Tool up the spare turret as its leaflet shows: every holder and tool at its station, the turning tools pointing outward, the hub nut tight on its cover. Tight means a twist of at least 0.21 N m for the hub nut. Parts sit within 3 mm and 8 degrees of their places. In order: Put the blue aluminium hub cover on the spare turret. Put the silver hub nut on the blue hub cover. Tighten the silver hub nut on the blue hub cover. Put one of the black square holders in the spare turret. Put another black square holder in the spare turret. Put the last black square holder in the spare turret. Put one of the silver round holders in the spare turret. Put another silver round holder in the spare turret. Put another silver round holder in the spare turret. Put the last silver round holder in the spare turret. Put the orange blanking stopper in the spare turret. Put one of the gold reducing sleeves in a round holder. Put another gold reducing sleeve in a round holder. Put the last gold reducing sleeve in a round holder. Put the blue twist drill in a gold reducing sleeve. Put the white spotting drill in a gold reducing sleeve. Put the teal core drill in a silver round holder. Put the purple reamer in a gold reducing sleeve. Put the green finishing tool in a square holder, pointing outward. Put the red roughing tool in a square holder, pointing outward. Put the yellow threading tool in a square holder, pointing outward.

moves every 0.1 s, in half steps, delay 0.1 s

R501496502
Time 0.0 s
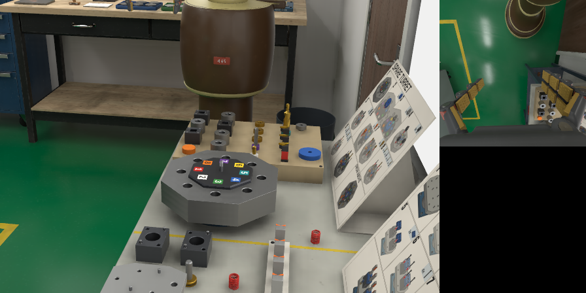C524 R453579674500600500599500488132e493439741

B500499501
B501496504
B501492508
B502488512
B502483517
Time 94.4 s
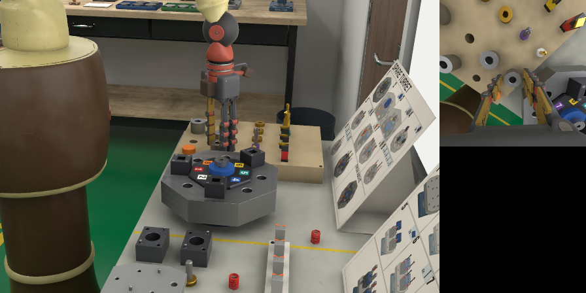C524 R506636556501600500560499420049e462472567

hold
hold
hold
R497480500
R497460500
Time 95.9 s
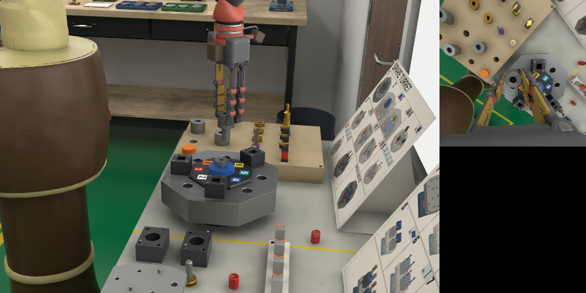C524 R511610535500600501560500420039e450459560

R529494367
R526494374
R523494393
R517496417
R510508449
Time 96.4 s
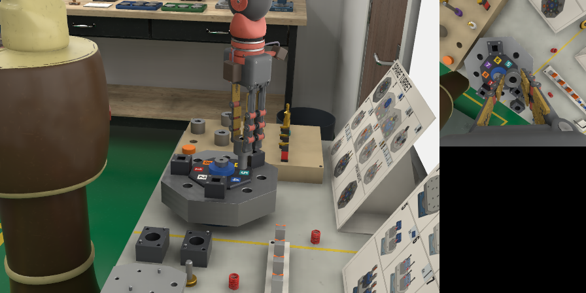C524 R519610500500600501560501420039e455468542

R504518478
R499522496
R498516501
R498506501
hold
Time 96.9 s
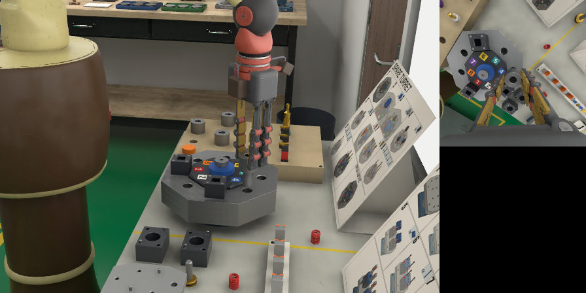C524 R521615493500600500560500420039e458474538

hold
hold
R497498502
R497502502
R497508500
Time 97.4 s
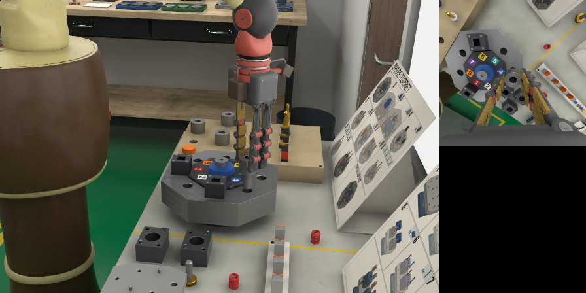C524 R521616493501600500560499420039e458474537

R497510500
R497508502
R497502502
hold
hold
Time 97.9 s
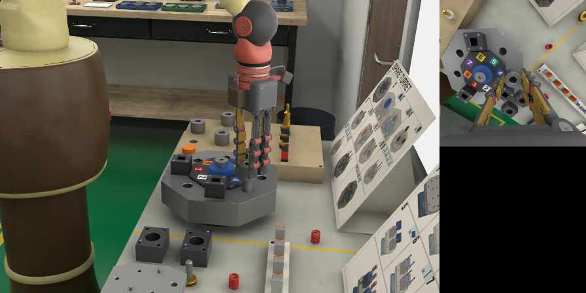C524 R521619493501600500560499420039e459476536

hold
R498504501
R498516501
R498524501
R498524501
R497520502
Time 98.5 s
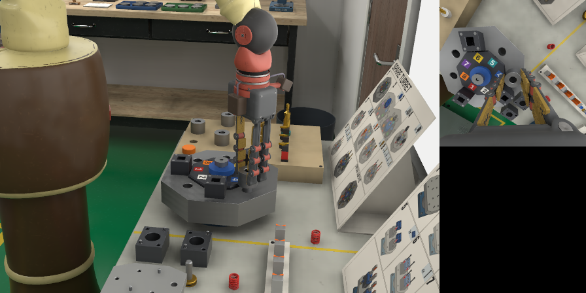C524 R521624493500600500560500420039e460479536

R497514502500500500510
R498504501500500500509
hold
hold
hold
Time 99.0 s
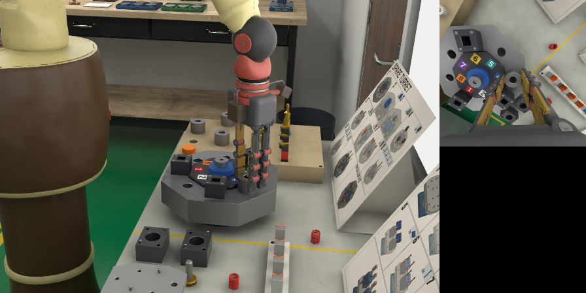C524 R521627493500600500560500420039e462481535

hold
hold
hold
hold
hold
R495492503
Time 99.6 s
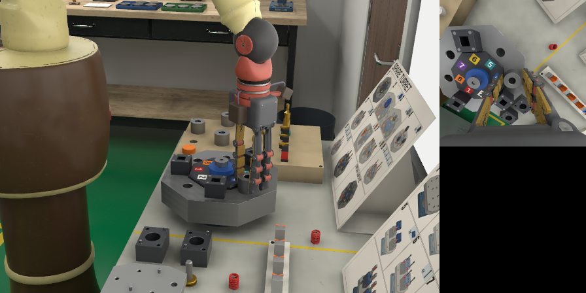C524 R521627493500600500560500420048e462481535

R495482503
R497468502
R496456505
R494452516500498500500
R492466537500492500500
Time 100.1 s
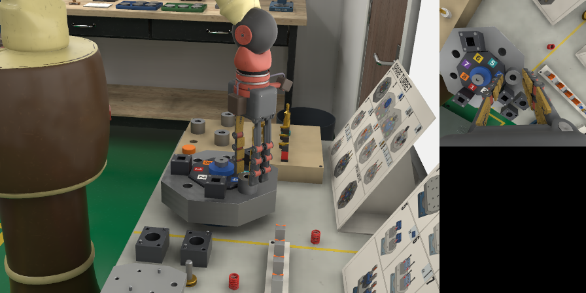C524 R521621493501600500560499420048e459476537

R488482560500488500500
R483494588500484500500
R481496606500480500500
R479496617500478500500
R478496618503478500500
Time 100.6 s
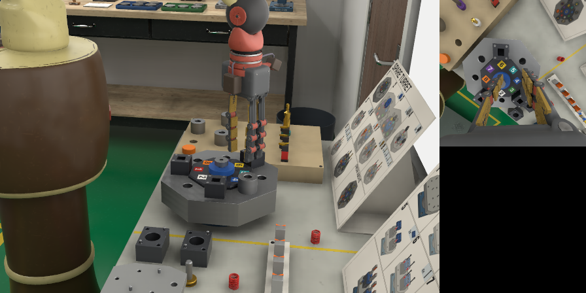C524 R518618511501600499570499428048e457469547

R478496618503478500500
R478496618503478500500
R481496619500478500500
R479498620500478500500
R479498617503478500500
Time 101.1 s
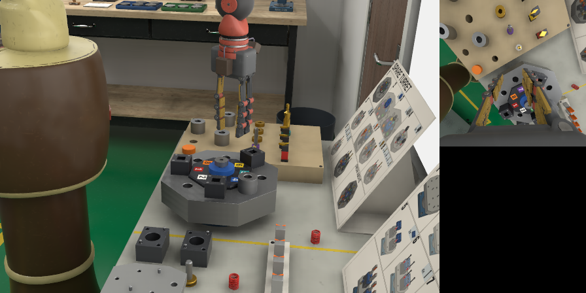C524 R513618543501600499583499444048e455463563

R479498610503480500500
R482506593503482500500
R487518572503486500500
R491532546503492500500
R494540523503496500500
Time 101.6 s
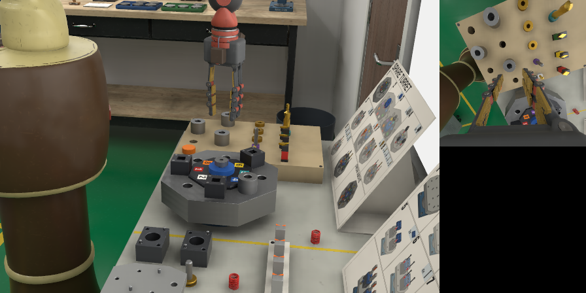C524 R509620570501600499591499459048e454461577

R497536507
R499526498
R499512498
hold
hold
